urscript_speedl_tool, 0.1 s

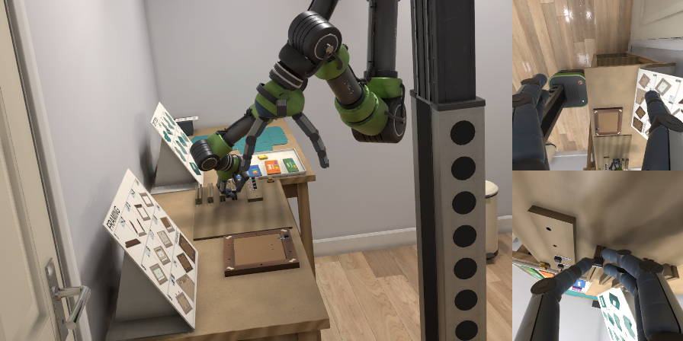R -142 655 2047, 0 82 57, -92 23 -33, 14, tips 0 -16 145, 12 15 146, -12 15 147. L 18 330 1175, -2 100 -2, -100 -2 8, 126, tips 0 75 145, 12 -74 147, -12 -74 147. Base. Camera 1502, -3 28 96, 99 11 0

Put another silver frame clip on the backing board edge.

speedl(in_tool([0.006, 0.004, 0.009, 0.00, 0.00, 0.00]), a=5) # right
rq_move(228) # right
set_thumb([0.000, 0.000, 0.000]) # right
set_index([0.000, 0.000, 0.000]) # right
set_middle([0.000, 0.000, 0.000]) # right
speedl(in_tool([0.000, 0.000, 0.000, 0.00, 0.00, 0.00]), a=5) # left
rq_move(0) # left
set_thumb([0.000, 0.000, 0.000]) # left
set_index([0.000, 0.000, 0.000]) # left
set_middle([0.000, 0.000, 0.000]) # left
set_base([0.000, 0.000, 0.00])
